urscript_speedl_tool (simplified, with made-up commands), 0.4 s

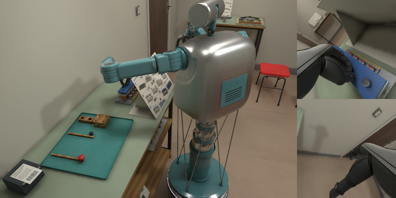R 234 655 1623, 0 100 0, -50 0 86, 96, tips 15 -12 123, 21 106 124, 4 106 125. L -184 778 1323, 0 100 0, -61 0 -79, 17, tips 16 -31 123, 24 -64 125, 6 -63 124. Base. Camera 898, -2 57 82, 100 3 0

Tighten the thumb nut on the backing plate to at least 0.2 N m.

right: speedl(in_tool([0.000, 0.000, 0.000, 0.00, 0.00, 0.00]), a=5)
right: rq_move(0)
right: set_thumb([0.000, 0.000, 0.000])
right: set_index([0.000, 0.000, 0.000])
right: set_middle([0.000, 0.000, 0.000])
left: speedl(in_tool([0.001, -0.001, 0.000, 0.00, -0.02, 2.07]), a=5)
left: rq_move(252)
left: set_thumb([-0.003, 0.008, 0.006])
left: set_index([0.000, -0.003, -0.001])
left: set_middle([0.000, 0.000, 0.003])
set_base([0.000, 0.000, 0.000])
